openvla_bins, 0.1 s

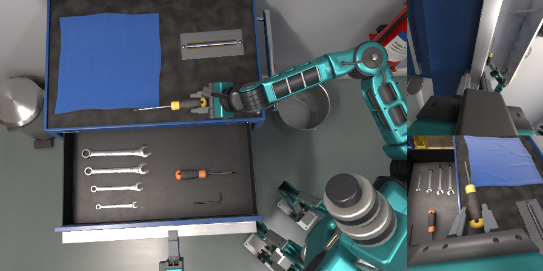R -20 -94 1096, -69 1 73, -4 -100 -2, 32. L -91 300 1150, -6 -98 20, 0 -20 -98, 24. Camera 1284, 0 -20 -98

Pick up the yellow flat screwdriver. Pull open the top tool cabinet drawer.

126 135 126 128 127 127 0 128 134 127 128 128 128 0
